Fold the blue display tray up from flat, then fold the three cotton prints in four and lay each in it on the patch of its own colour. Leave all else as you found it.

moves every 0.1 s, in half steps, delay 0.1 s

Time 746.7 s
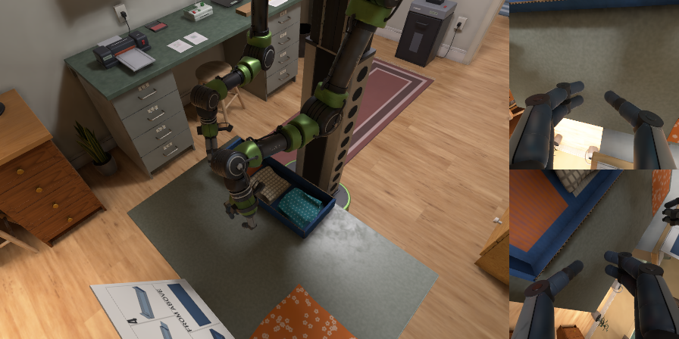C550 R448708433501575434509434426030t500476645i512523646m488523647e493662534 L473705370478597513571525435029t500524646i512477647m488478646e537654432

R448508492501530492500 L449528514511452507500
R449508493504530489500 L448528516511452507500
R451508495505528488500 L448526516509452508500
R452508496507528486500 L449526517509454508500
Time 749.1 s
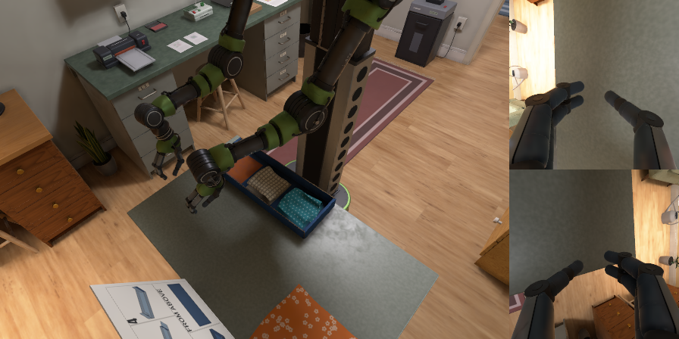C550 R408714427484587454432456441030t500476645i512523646m488523647e464650507 L441714390452587491568544559029t500524646i512477647m488478646e527649432

hold
hold
hold
L500500500
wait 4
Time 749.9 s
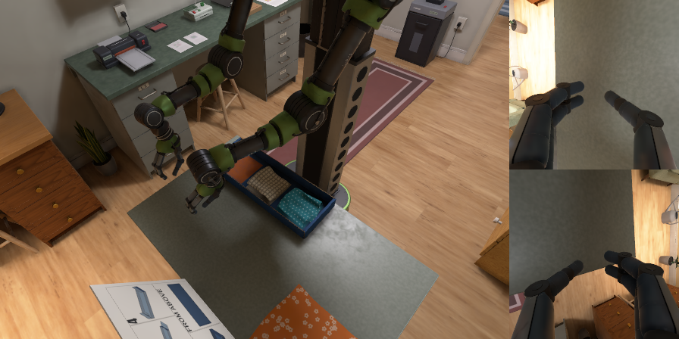C550 R408714427484587454432456441030t500476645i512523646m488523647e464650507 L441714389452587491568544559029t500524646i512477647m488478646e527649432

B500501500
B500506500
B500512501
B499519501
B499526502
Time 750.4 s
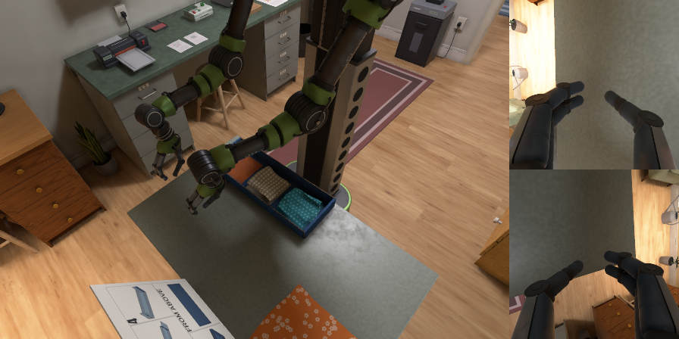C550 R410714425484587453432456441030t500476645i512523646m488523647e467650504 L443714387452587490568544559029t500524646i512477647m488478646e530649428

B499532502
B499538502
B498543502
B498548502
